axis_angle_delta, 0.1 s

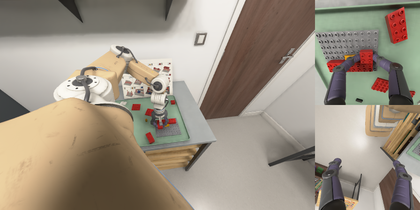R 282 -200 420, 0 0 -100, 0 100 0, 126, tips 0 -74 146, 0 74 147. L 271 379 37, 2 -2 -100, -91 42 -2, 26, tips 0 19 147, 0 -24 148. Base. Head 58 46. Camera 60 70 612, 37 59 -72, 84 -54 0

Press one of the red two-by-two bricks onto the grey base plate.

right position: 0.0 0.0 0.0; rotation: 0.19 0.98 -0.01 0.1
left position: 0.0 0.1 -0.3; gripper: 0.6; thumb: 0.0 -1.2 -0.4; index: 0.0 1.7 -0.6
base: 0.0 0.0 0.0
